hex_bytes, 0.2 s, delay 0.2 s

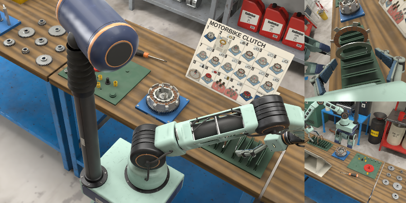R 423 1163 910, -59 70 40, 55 0 83, 133. Base. Camera 2113, 3 72 69, 100 -5 0

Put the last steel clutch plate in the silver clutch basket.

805805802800800800098800800800
